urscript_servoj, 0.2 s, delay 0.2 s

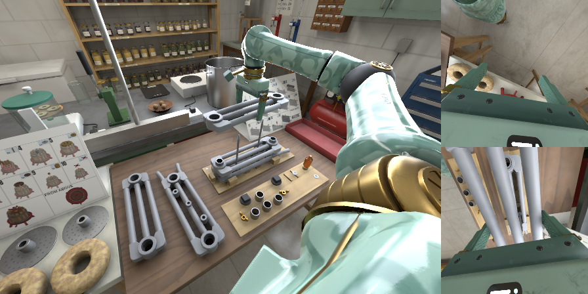R joints 119 77 -101 84 136 -122 151, 451 -536 278, 0 1 -100, 98 -21 0, 101. L joints -15 82 47 134 161 -146 101, 299 398 290, -1 0 -100, -1 100 0, 110. Torso joints 307. Base. Head -46 40. Camera 138 -63 580, 53 -55 -65, -72 -69 0
servoj([2.0686, 1.3500, -1.7687, 1.4705, 2.3750, -2.1371, 2.6398]) # right
rq_move(22) # right
servoj([-0.2693, 1.4274, 0.8283, 2.3392, 2.8015, -2.5542, 1.7589]) # left
rq_move(0) # left
set_torso([0.307])
set_base([0.000, 0.000, 0.0000])
set_head([-0.8044, 0.7044])

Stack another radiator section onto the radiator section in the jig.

servoj([2.0330, 1.3972, -1.8140, 1.4769, 2.2900, -2.0154, 2.5874]) # right
rq_move(58) # right
servoj([-0.2738, 1.4188, 0.8368, 2.3404, 2.8101, -2.5677, 1.7656]) # left
set_base([0.000, 0.000, -0.0001])
